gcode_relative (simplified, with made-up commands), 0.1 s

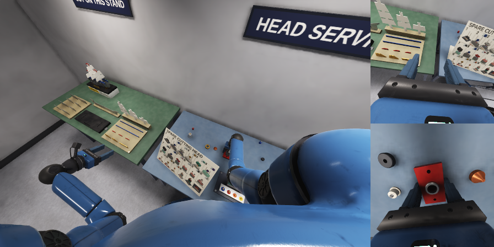R 418 -453 793, 0 1 -100, 63 78 0, 56. L 491 341 1101, 61 -55 -57, -67 -74 0, 64. Base. Camera 102 -17 1745, 58 -14 -80, -24 -97 0

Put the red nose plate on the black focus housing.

T1 G91 G1 X-0.1 Y0.0 Z3.0 A0.0 B0.0 C0.0 S45.8
